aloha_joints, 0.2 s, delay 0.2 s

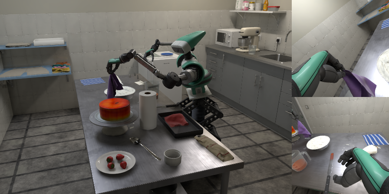R joints 45 118 -23 116 158 -53 0, 426 -280 1086, -14 65 -74, 98 21 0, 40, tips 15 19 124, 21 75 125, 4 75 125, -12 74 122, -27 76 110. L joints 101 57 -49 69 83 -68 -10, 679 393 1141, 36 -10 -93, -89 28 -37, 0, tips 15 -39 125, 21 -52 126, 4 -46 125, -13 -47 121, -28 -49 109. Torso joints 172. Base. Camera 335 2180 1594, 5 -94 -34, -100 -5 -1
[1.763, 0.997, -0.853, 1.202, 1.444, -1.192, -0.181, 0.00, 0.015, -0.039, 0.125, 0.021, -0.052, 0.126, 0.004, -0.046, 0.125, -0.013, -0.047, 0.121, -0.028, -0.049, 0.109, 0.786, 2.066, -0.403, 2.017, 2.763, -0.928, 0.008, 0.42, 0.015, 0.019, 0.124, 0.021, 0.075, 0.125, 0.004, 0.075, 0.125, -0.012, 0.074, 0.122, -0.027, 0.076, 0.110, 0.172, 0.000, 0.000, 0.000]

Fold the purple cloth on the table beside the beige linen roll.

[1.781, 1.101, -0.819, 1.368, 1.444, -1.284, -0.064, 0.00, 0.017, -0.060, 0.117, 0.020, -0.039, 0.121, 0.005, -0.042, 0.123, -0.013, -0.047, 0.122, -0.028, -0.050, 0.109, 0.786, 2.066, -0.403, 2.017, 2.763, -0.928, 0.008, 0.42, 0.015, 0.020, 0.124, 0.021, 0.075, 0.125, 0.004, 0.075, 0.125, -0.012, 0.074, 0.122, -0.027, 0.077, 0.110, 0.172, 0.000, 0.000, 0.000]
